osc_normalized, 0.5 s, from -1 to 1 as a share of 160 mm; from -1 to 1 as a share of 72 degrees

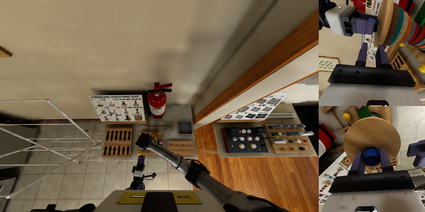R 249 89 263, 1 0 -100, -98 19 -1, 39. L 146 125 250, 100 -9 0, 0 -1 -100, 24. Base. Head 0 69. Camera 216 0 1073, 36 0 -93, 0 -100 0

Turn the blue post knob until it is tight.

[0.001, 0.002, -0.001, 0.000, 0.000, 0.000, -0.28, 0.000, 0.000, 0.000, 0.000, 0.000, 0.000, 0.48, 0.000, 0.000, 0.000, 0.000, 0.000]
